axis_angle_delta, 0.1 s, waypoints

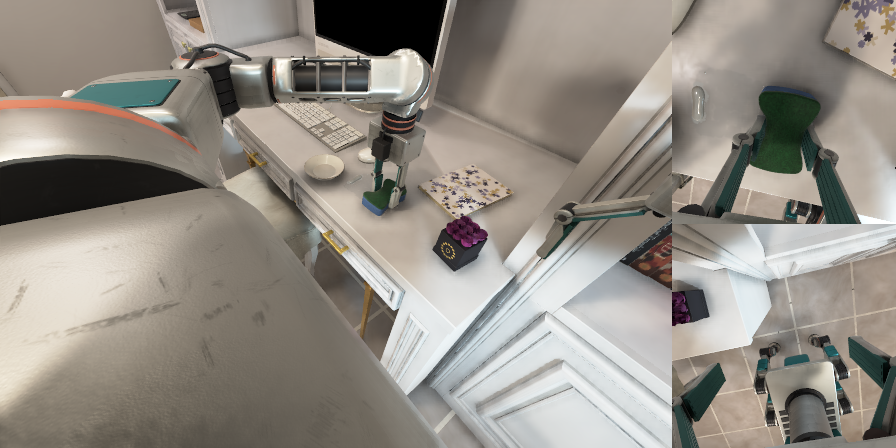R 495 3 206, 0 0 -100, 0 -100 0, 144. L 567 409 27, 0 1 -100, 7 -100 -1, 44. Camera 165 64 489, 40 54 -74, 80 -59 0

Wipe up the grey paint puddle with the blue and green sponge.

right position: 0.0 0.0 0.0; gripper: 14.4
left position: -0.1 -1.3 -0.3; rotation: -0.90 0.37 -0.22 0.5; gripper: 4.2
